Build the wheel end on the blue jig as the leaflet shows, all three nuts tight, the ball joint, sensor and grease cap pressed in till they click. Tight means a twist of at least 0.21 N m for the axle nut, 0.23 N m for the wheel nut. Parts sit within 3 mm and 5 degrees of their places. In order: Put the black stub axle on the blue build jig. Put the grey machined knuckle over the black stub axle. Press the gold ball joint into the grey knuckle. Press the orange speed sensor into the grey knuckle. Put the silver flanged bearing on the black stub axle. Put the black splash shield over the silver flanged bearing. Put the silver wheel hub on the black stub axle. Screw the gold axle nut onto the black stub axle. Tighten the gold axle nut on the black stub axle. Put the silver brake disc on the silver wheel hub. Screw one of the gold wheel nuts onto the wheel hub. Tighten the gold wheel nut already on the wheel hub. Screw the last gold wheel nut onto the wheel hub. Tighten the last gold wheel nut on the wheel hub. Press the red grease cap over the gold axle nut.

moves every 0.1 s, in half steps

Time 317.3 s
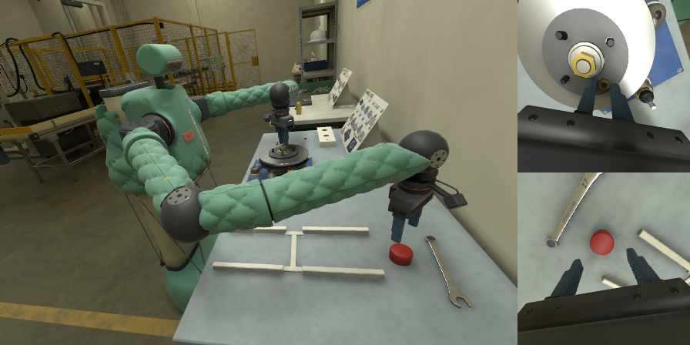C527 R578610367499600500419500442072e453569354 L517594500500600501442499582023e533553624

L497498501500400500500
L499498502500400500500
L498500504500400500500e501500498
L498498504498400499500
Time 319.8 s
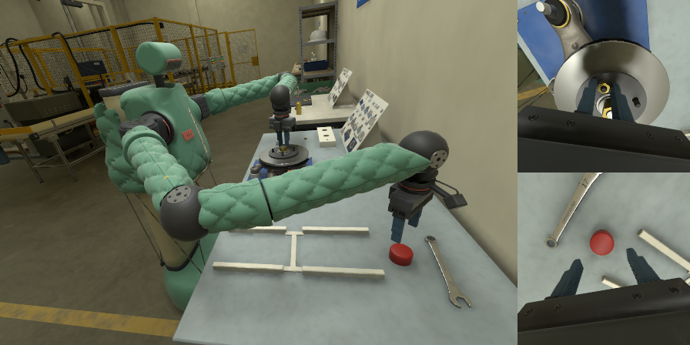C527 R578610367499600500419499442072e452568354 L516596501499600500577501437023e531542626

hold
L499498502500500500497
hold
L497498501500500500497
hold
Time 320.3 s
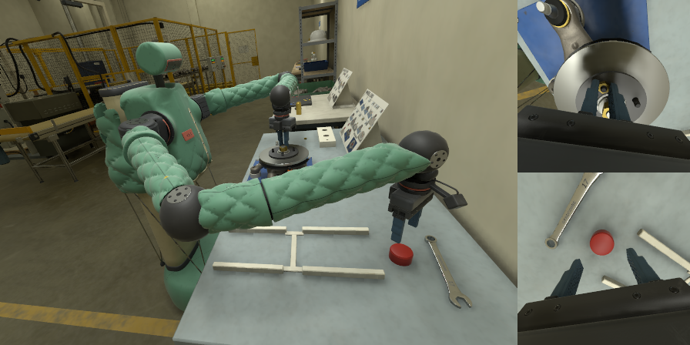C527 R578611367499600500419499442072e452568354 L516597501499600500577501437017e531542626

L496498503498500499497
hold
L497498501500512500500
L497498501500528500500
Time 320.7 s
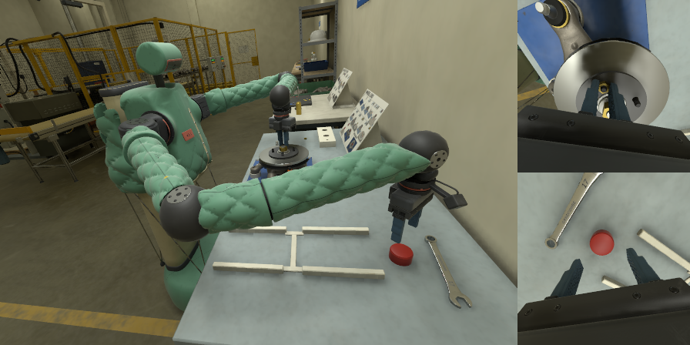C527 R578611367499600500419499442072e452568354 L516597501500600500575500434016e531542626

L497496501500554500500
L497496501500580500500e503514493
L497496501500594500500
L497498501500600500500
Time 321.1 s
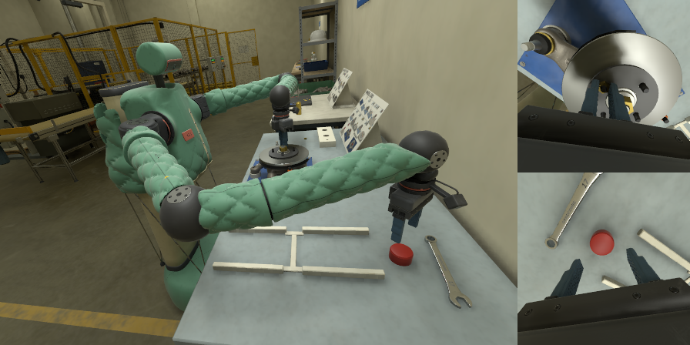C527 R578611367499600500419499442072e452568354 L517597501500600500532500405016e532543625

L497498501499600502500e503518493
L497498501499602502500
L497498501500600500500
L497498501500600500500
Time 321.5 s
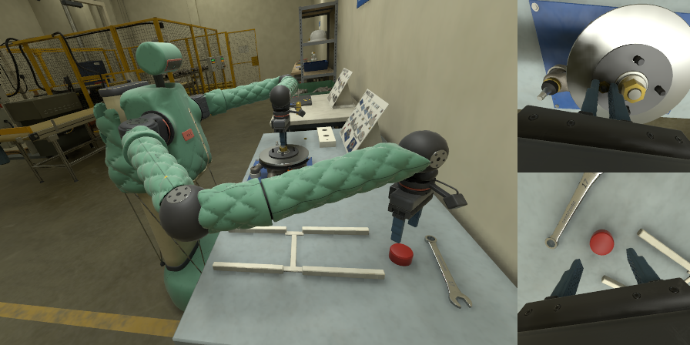C527 R578610367499600500419500442072e452568354 L517597501500600501460501408016e532546625

L497498501499600502500e503518495
L499498502499598502500
L499498502500600500500
L499498502500596500500e504516497
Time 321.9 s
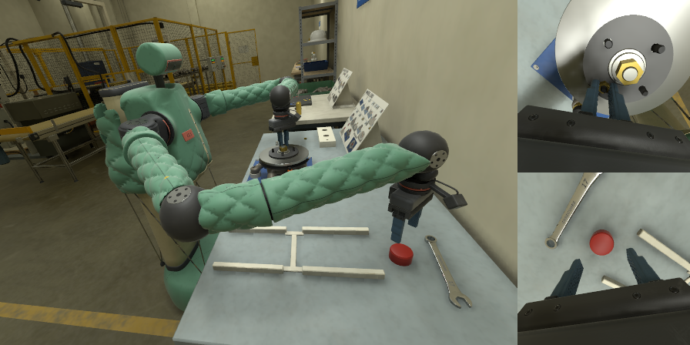C527 R578610366499600500419500442072e452568354 L517597501500600501408500461016e532549625

L499498502499598502500
L499498502498600499500
L499498502498600499500e501514498
L499498502500600500500
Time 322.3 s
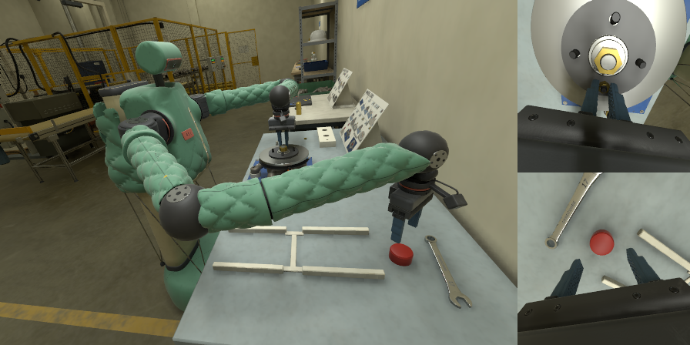C527 R578611367499600500419500442072e452568354 L517597500500600500406500533016e532550625

L499498502500598500500
L501498503500598500500
L501496503500598500500e502510496
L499496502498600499500
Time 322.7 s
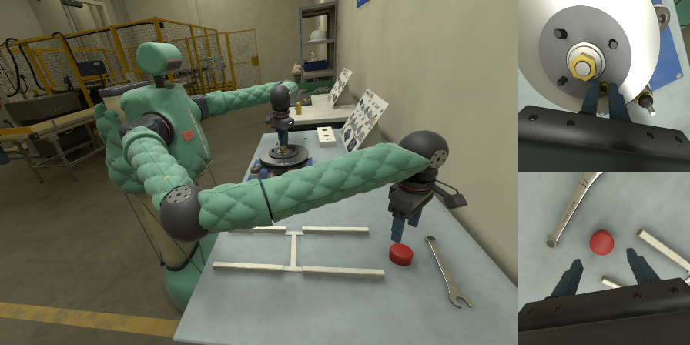C527 R578610366499600500419500442072e453568354 L517597500500600501453499588016e533552625

L499496502498598499500
L499496502500600500500e503512495
L499496502500598500500
L499496502498596499500
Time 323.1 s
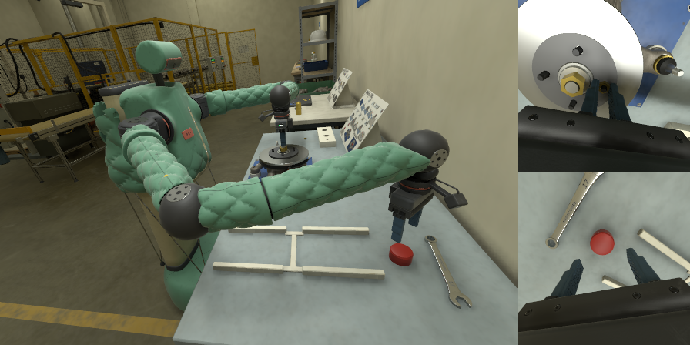C527 R578610367499600500419500442072e452567354 L516597500500600501524500597016e533554625

L499496502498600499500
L499496502500600500500e502510496
L499496502500584500500
L499496502498566499500
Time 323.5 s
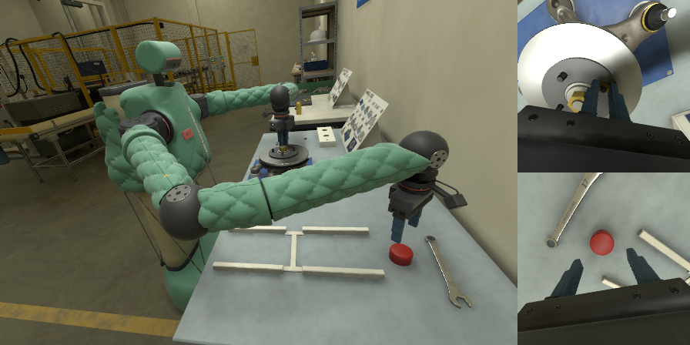C527 R578611367499600500419500442072e452567354 L516597501500600501581500559016e533556624

L499496502498546499500
L497496501500532500500
L497496501500518500500
hold
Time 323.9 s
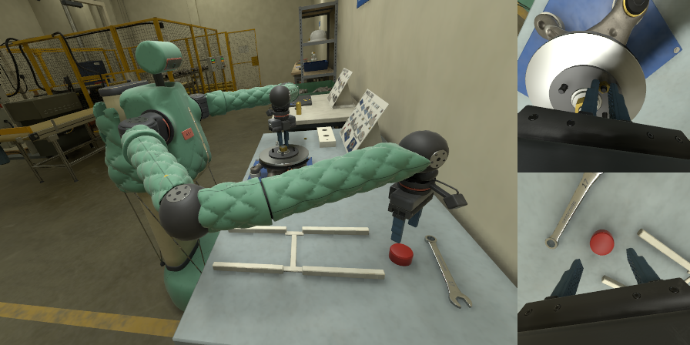C527 R578610367499600500419499442072e452567354 L516597501500600500593500536016e533557624

hold
L497496501500500500507
hold
hold
hold
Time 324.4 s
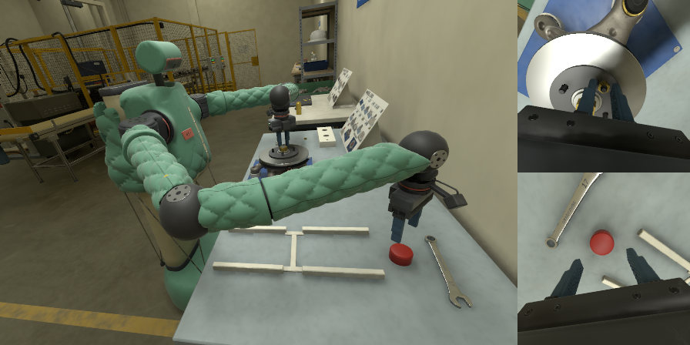C527 R578610367499600500419500442072e452567354 L516597501500600501594500535023e533556624

L499496502
L499488502
L498480504498494499500
L498486504498476499500
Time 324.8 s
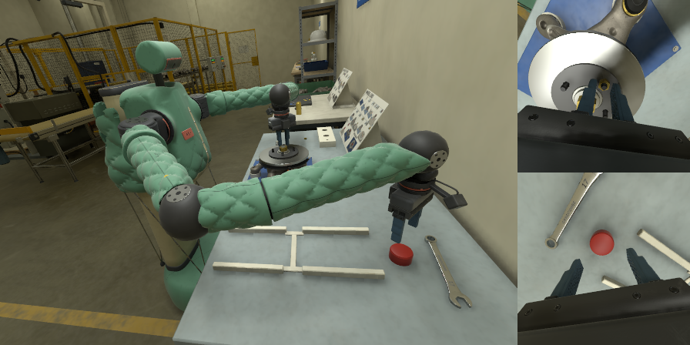C527 R578611367499600500419499442072e452567354 L516595500500600500593500537023e533556624

L497494501500454500500
L497496501500428500500
L499496502500410500500e502498496
L499496502500402500500
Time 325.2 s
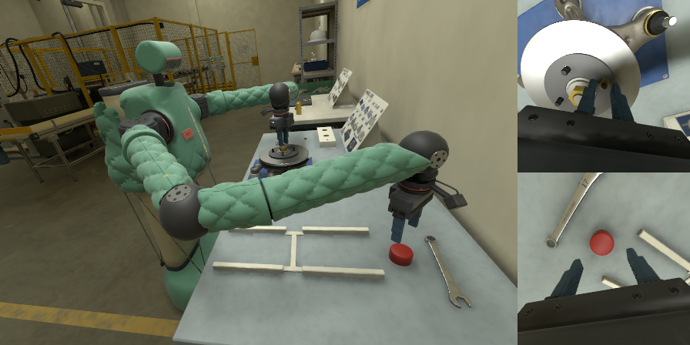C527 R578611366499600500419499442072e452567354 L516594500500600500564500577023e533555624

L499498502500400500500e501494498
L496500503500402500500
L498496504500398500500
L498496504500400500500
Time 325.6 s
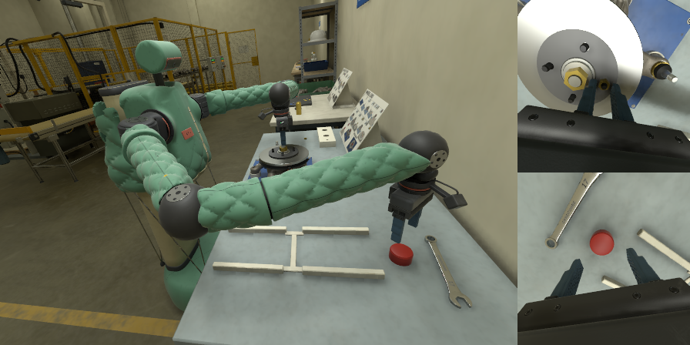C527 R578611367499600500419500442072e452567354 L516594500500600500494500600023e533553624

L499498502500400500500e501494498
L499498502500402500500
L499496502501398498500
L499498502500400500500
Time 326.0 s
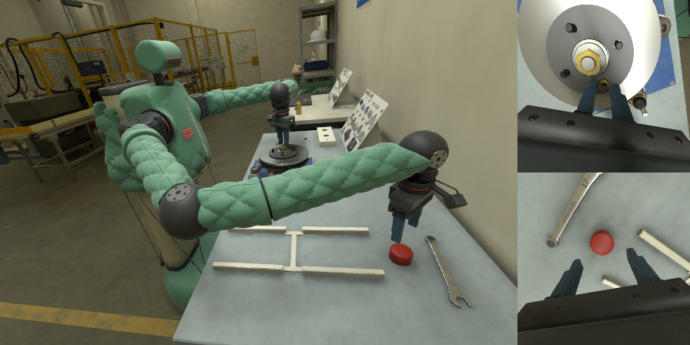C527 R578610367499600500419500442072e452567354 L517594500500600500428500569023e533551625

L497498501500400500500e501494498
L496498503500402500500
L496496503500402500500
L498496504500400500500
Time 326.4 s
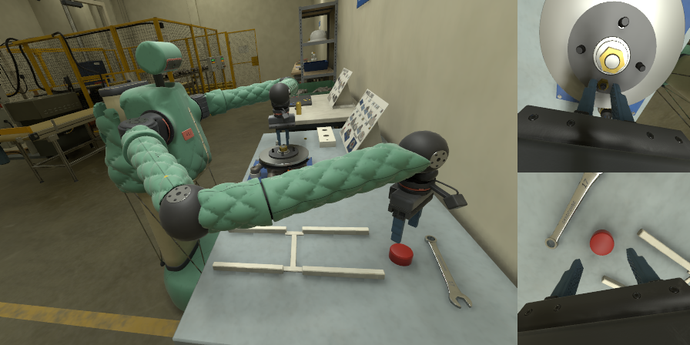C527 R578611367499600500419500442072e452567354 L517594500500600500400500501023e532549625

L498496504500400500500e500494496
L499496502500400500500
L499496502500400500500
L499498502500402500500e501494498
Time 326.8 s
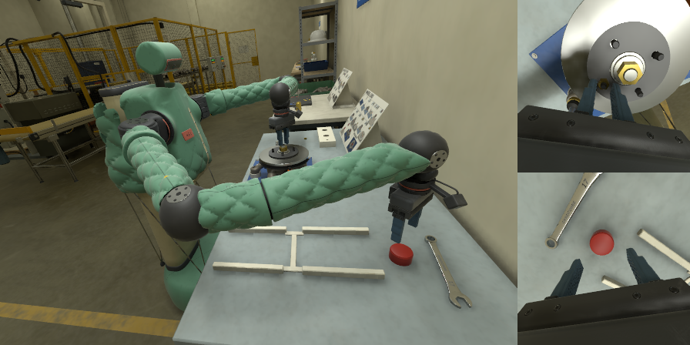C527 R578610367499600500419500442072e452568354 L517594501500600501426500432023e532546625

L499498502500400500500
L497496501500400500500
L496498503500402500500
L499498502501400498500e501492498
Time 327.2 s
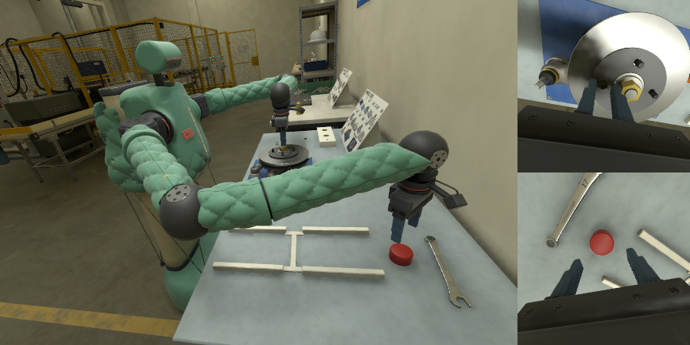C527 R578611367499600500419499442072e452567354 L517594501499600500492500400023e532544625

L499498502501400498500
L497496501498400499500
L498498504498406499500e499494502
L498498504500426500500
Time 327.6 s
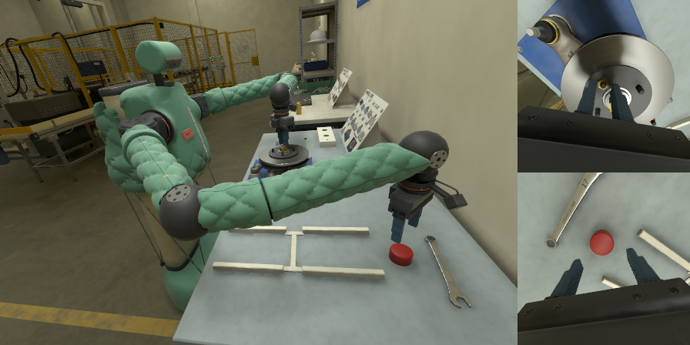C527 R578611367499600500419500442072e452567354 L516594501500600500561500421023e532541626

L499500502500450500500
L497508501500476500500
L499514502
hold
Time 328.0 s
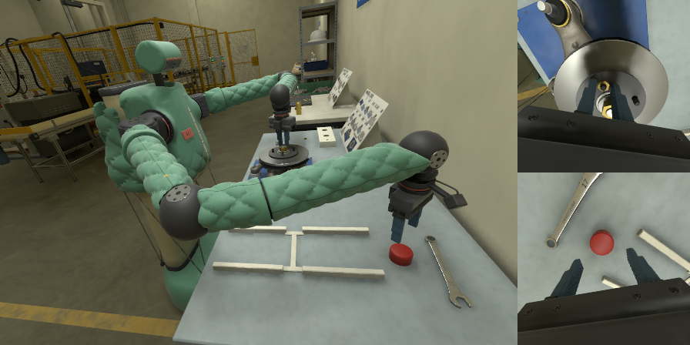C527 R578611367499600500419500442072e452567354 L516596501500600501578501437023e532541625

L498502504
hold
hold
L497496501498500499497
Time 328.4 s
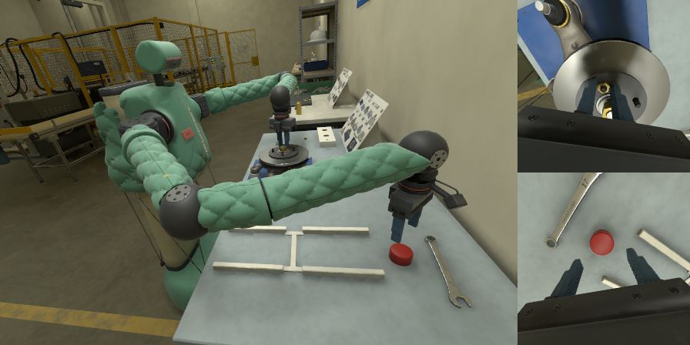C527 R578610367499600500419500442072e452567354 L516597501500600500577500437023e532541626

hold
L499498502500500500500
L499498502500500500497
hold
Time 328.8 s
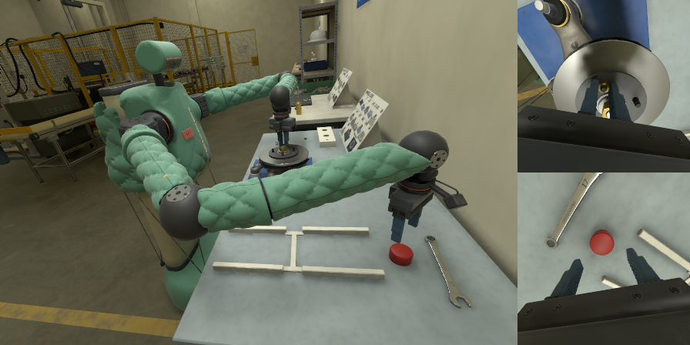C527 R578610367499600500419500442072e452567354 L516597501500600500577500437018e532541626

L499498502500500500497
hold
L499496502500500500497
L499496502500504500500
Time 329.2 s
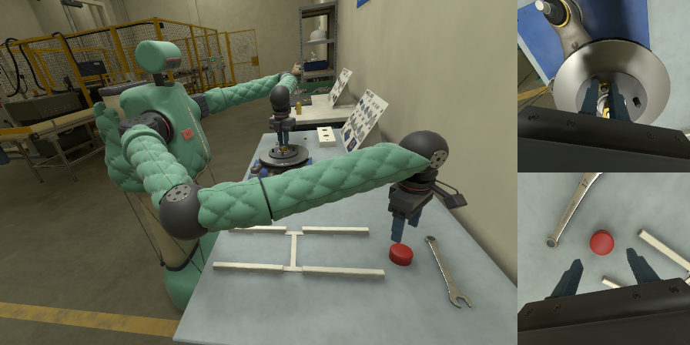C527 R578611367499600500419500442072e452567354 L516597501500600500577501436016e532541626

L499498502500518500500
L499498502498538499500
L499496502498568499500e502512496
L499496502500590500500
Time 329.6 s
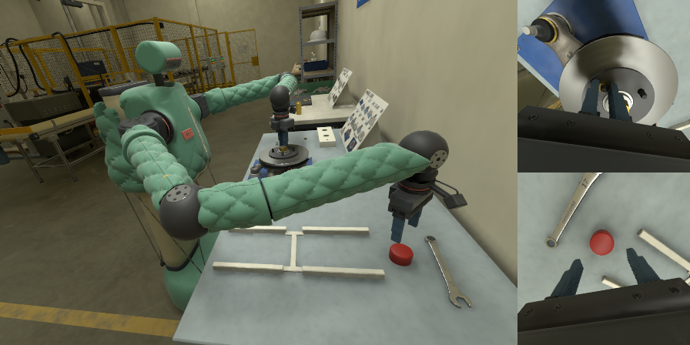C527 R578611367499600500419499442072e452567354 L516597501500600500548500412016e532542626

L499496502500598500500
L499496502500598500500e503516493
L499496502500598500500
L499496502498600499500
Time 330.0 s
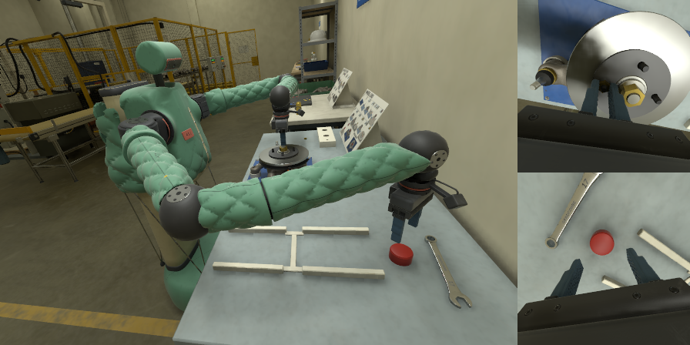C527 R578610367499600500419500442072e452567354 L517597501500600501477501403016e532545625

L499496502498600499500e503516495
L499496502500600500500
L498496499500600500500
L498496499500598500500e503516493
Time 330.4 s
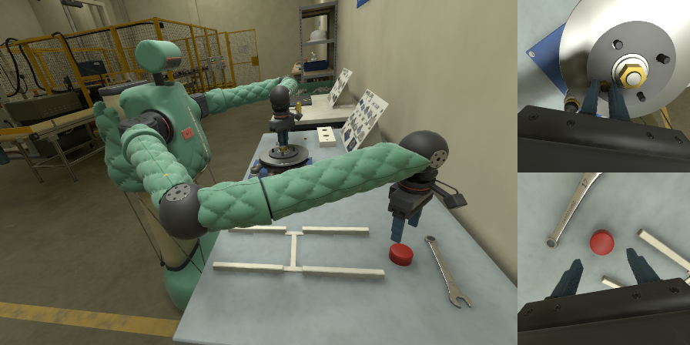C527 R578611367499600500419499442072e452567354 L517597501500600501417500444016e532547625

L498496499500598500500
L498496499500600500500
L498496499497600501500e501514498
L497496501497600501500
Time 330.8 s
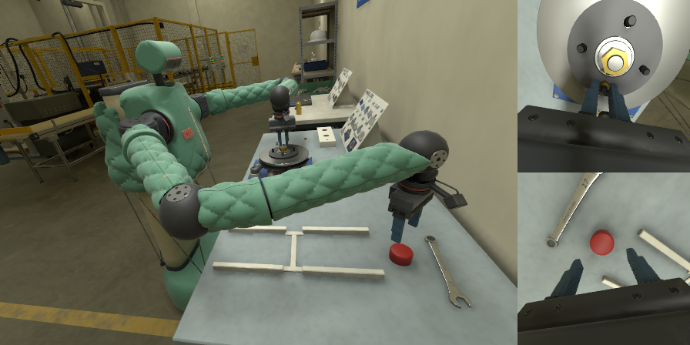C527 R578611367499600500419500442072e452567354 L517597501500600500401500515016e532549625

L497496501500600500500
L497496501500598500500
L497496501497598501500e501514498
L497496501497598501500
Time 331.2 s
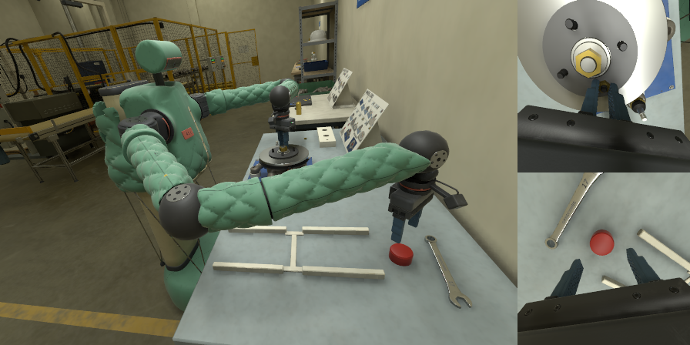C527 R578610366499600500419499442072e452567354 L517597500500600500438500578016e533551625

L497496501500598500500
L497496501500598500500
L497498501499598502500e501514498
L497498501499600502500
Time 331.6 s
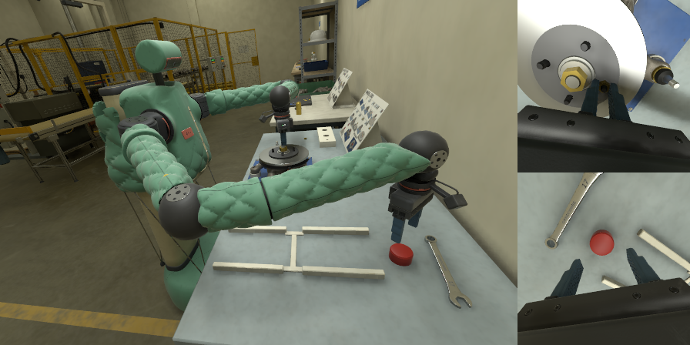C527 R578611367499600500419500442072e452567354 L517597500500600501506499600016e533552625

L496498503500598500500
L496498503498600499500
Re514506511 L499498502500484500500e502506496
hold
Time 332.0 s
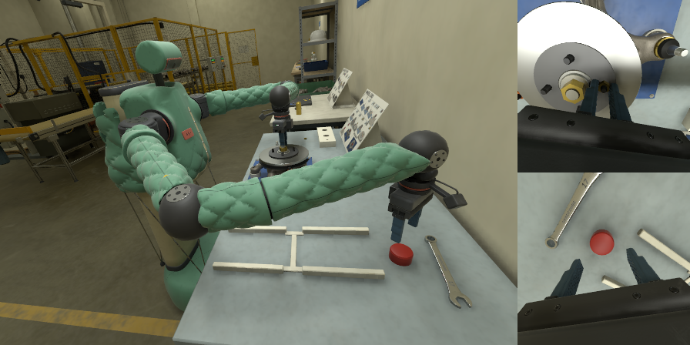C527 R578610367499600500419500442072e452567354 L517597500500600501532499595018e533554625

hold
hold
hold
L498498504500500500492
L498498504500500500492
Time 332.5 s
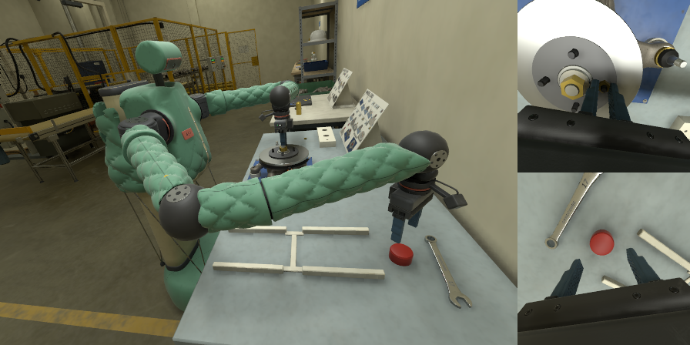C527 R578611367499600500419500442072e452567354 L517597500500600501526499596016e533553625

L498498504500500500492
hold
L498496504500504500500
L496496503500506500500
L498496504500508500500
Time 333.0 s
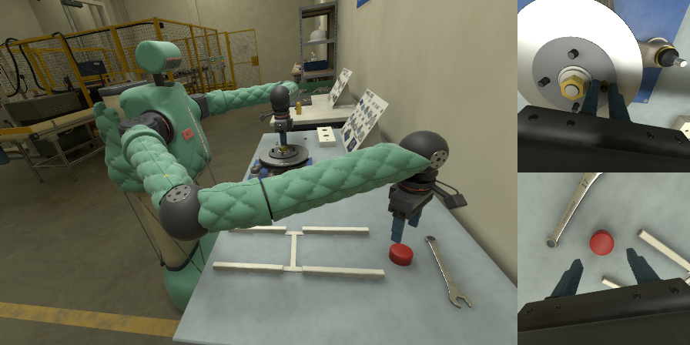C527 R578611366499600500419499442072e452567354 L517597500500600501528499596016e533553625

L498496504500510500500
hold
L498496504500504500500
L498496504500504500500
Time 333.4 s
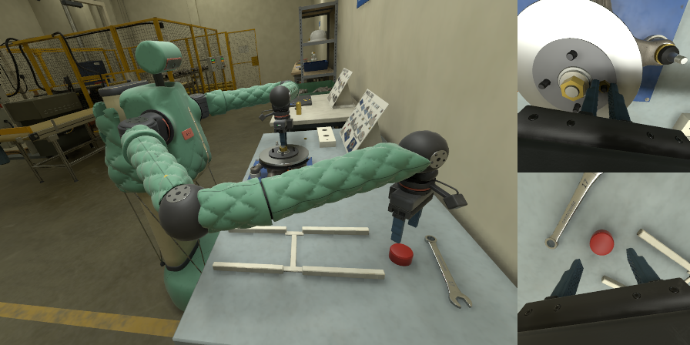C527 R578610366499600500419500442072e452567354 L517597500500600501531499595016e533554625

L498496504500506500500
hold
L498496504500504500500
L498496504500504500500
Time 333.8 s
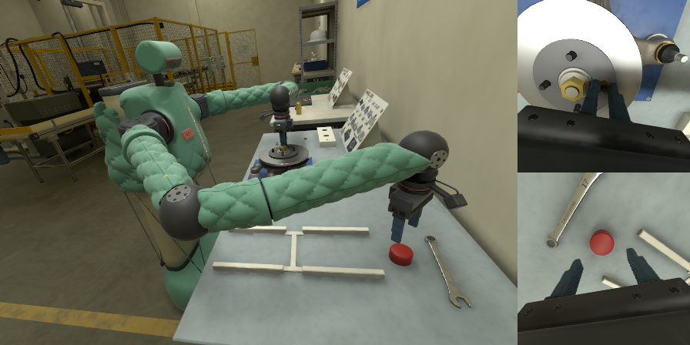C527 R578610367499600500419500442072e452567354 L517597500500600501533500594016e533554625

L498498504500504500500
L498498504500504500500
L498498504500506500500
hold
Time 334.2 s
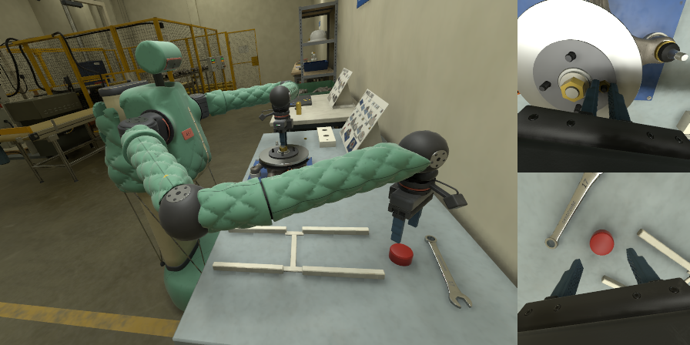C527 R578610367499600500419500442072e452567354 L517597500500600500535500594016e533554625

hold
L498498504500504500500
hold
L498498504500506500500
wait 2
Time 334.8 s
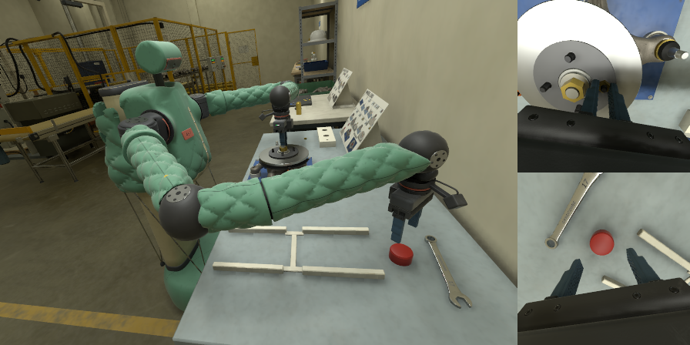C527 R578611367499600500419500442072e452567354 L517597500500600500537500593016e533554625

L498498504500500500500
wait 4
L498498504500504500500
L498498504500506500500
L498498504500508500500
L498498504500510500500
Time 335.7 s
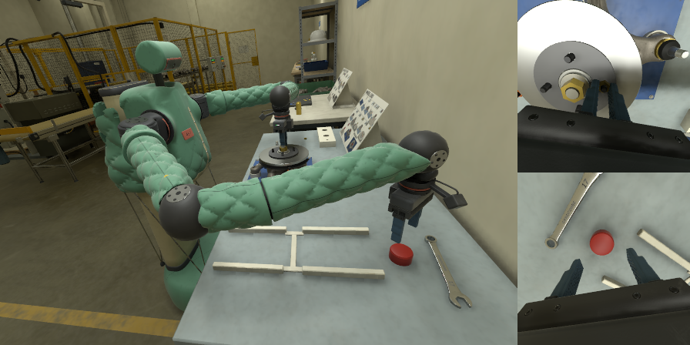C527 R578611367499600500419500442072e452567354 L517597500500600500539500592016e533554625

hold
hold
hold
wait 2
L498498504500502500514
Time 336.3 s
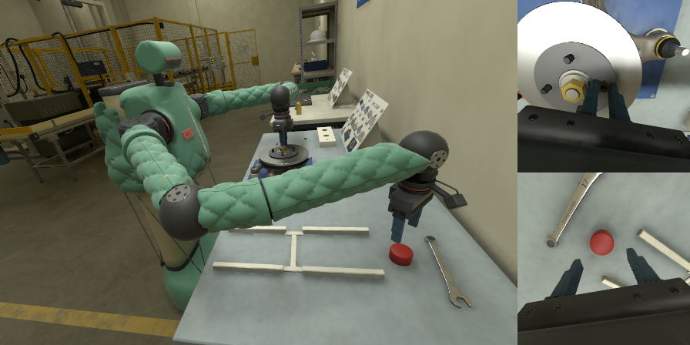C527 R578611367499600500419500442072e452567354 L517597500500600500541500591016e533554625

L498498504500502500504
L499492502
L495480496500502500500
L496462498
